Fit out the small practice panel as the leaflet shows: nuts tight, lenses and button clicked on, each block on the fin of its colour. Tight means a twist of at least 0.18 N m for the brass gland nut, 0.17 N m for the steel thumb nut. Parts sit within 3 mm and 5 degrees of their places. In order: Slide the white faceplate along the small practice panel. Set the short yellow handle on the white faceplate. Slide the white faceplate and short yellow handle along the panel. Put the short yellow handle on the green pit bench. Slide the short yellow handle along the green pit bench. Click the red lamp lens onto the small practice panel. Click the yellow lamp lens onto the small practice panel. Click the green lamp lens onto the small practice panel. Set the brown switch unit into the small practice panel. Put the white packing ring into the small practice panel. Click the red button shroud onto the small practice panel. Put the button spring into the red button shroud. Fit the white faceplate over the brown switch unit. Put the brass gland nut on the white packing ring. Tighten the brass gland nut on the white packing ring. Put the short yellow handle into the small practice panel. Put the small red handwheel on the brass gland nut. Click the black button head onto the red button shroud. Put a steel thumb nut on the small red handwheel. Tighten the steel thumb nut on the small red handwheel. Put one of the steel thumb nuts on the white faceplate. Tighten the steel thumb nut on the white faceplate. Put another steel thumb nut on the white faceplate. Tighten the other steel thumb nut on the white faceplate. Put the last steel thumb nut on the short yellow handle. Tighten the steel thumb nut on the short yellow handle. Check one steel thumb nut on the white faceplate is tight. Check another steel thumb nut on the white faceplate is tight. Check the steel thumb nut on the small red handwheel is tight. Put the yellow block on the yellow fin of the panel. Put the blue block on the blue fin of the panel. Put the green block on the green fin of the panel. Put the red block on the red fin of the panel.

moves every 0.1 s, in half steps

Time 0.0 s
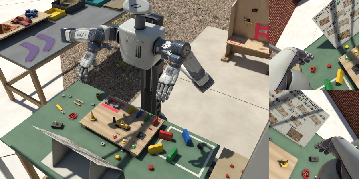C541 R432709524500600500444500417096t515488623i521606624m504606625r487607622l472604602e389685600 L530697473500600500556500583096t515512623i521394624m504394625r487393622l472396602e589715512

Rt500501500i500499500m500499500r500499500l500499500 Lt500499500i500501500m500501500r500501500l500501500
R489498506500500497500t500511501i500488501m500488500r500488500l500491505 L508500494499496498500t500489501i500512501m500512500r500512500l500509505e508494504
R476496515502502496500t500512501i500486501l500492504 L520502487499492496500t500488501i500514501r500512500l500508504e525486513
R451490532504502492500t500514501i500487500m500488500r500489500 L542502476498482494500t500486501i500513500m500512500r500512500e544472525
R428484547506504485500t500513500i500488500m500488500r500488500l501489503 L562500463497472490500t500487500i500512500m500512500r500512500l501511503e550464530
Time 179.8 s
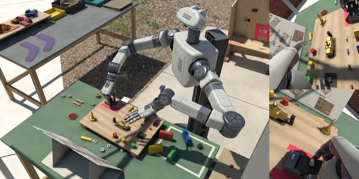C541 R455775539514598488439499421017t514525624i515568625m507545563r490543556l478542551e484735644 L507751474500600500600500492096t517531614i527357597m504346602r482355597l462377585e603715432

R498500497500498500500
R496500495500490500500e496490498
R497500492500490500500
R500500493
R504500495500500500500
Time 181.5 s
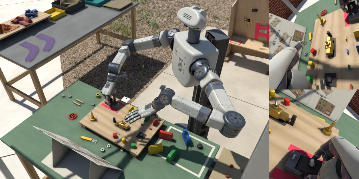C541 R455775539514598488441498419017t515524624i516567625m507545563r490543556l478542551e483735643 L507750474499600500600501492096t517531614i527357597m504346602r482355597l462377585e603715432

R502502499
R502500499
hold
hold
R497502500501500492500
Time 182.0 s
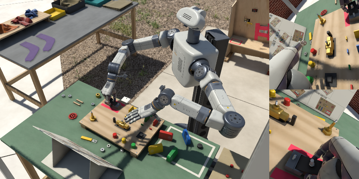C541 R455775539514598489441499419017t515524624i516567625m507545563r490543556l478542551e483735643 L507751474499600500600500492096t517531614i527357597m504346602r482355597l462377585e603715432

R494504499502500483500
hold
R496506501
R498510501
R498514501
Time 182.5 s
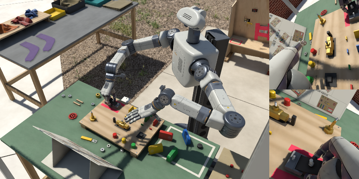C541 R455775538521597489441504419017t516524624i516567625m507545563r490543556l478542551e483734642 L507750474499600500600501492096t517531614i527357597m504346602r482355597l462377585e603715432

R498514501502500499500
Rt501521494i501485496
hold
hold
R497508500504494499500
R496506498507492500500
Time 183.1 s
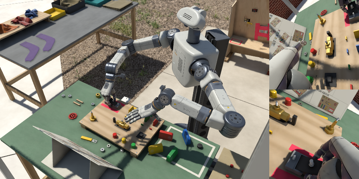C541 R455775538522597491443505418017t516524624i515567625m507545563r490543556l478542551e483735641 L507750474499600500600501492096t517531614i527357597m504346602r482355597l462377585e603715432

R498506497507498500500
R499506498503506500500
R500508503502512499500
R500508503502510499500
R500508503502500499500
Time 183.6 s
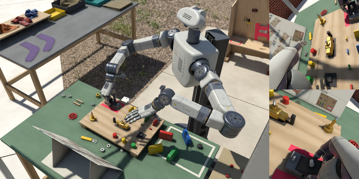C541 R455775538521597492439506421017t515524624i515567625m507545563r490543556l478542551e482734641 L507750474499600500600501492096t517531614i527357597m504346602r482355597l462377585e603715432

R498508504500490500500
R496508505500490500500t502522494
hold
R495508504503506500500
R495508504502512499500
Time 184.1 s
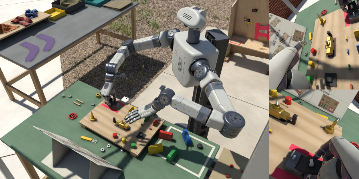C541 R455775538521597492441506419017t516524624i515567625m507545563r490543556l478542551e482734641 L507750474499600500600501492096t517531614i527357597m504346602r482355597l462377585e603715432

R496508501
R496508501502500499500
R496508501503492500500
R494508499503488500500
R496508501502496499500
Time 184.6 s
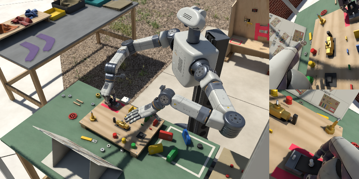C541 R455775538521597493444506417017t516524624i515567625m507545563r490543556l478542551e482734640 L507750474499600500600501492096t517531614i527357597m504346602r482355597l462377585e603715432

R497508502500504500500
R498508504500506500500
hold
R497508502502502499500
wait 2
R496508501502498499500
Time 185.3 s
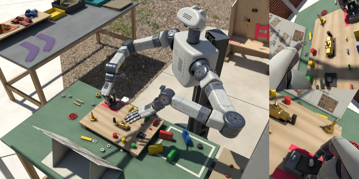C541 R455775538521597492442506419017t516524624i515567625m507545563r490543556l478542551e482734641 L507750474499600500600501492096t517531614i527357597m504346602r482355597l462377585e603715432

R496506498503496498500
R496506498503502498500e496492495
R499506498502510499500
R501506502
R501506502502500499500
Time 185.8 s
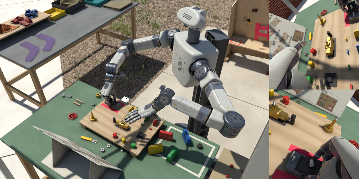C541 R455775538522597492439507421017t515524624i515567625m507545563r490543556l478542551e482733641 L507750474499600500600501492096t517531614i527357597m504346602r482355597l462377585e603715432

R501508502503490500500
R500506503503488500500
R498506504500496500500
R496506505502506499500
R496506505502512499500
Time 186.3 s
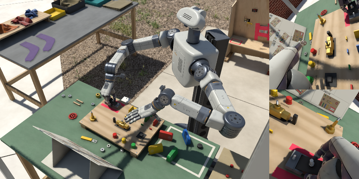C541 R455775539522597493442507419017t516525624i515568625m507545563r490543556l478542551e482733641 L507750474499600500600501492096t517531614i527357597m504346602r482355597l462377585e603715432

R494506505
R494508502500500500500
R492508499500490500500
R495508496
R496506498503496500500
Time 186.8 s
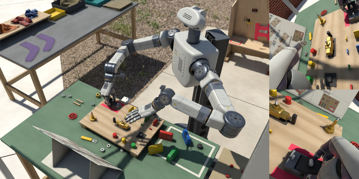C541 R455775539522597493443507418017t516524624i515567625m507545563r490543556l478542551e482733640 L507750474499600500600501492096t517531614i527357597m504346602r482355597l462377585e603715432

R497506500503502500500
R498506501502504499500
R500506503500504500500
hold
hold
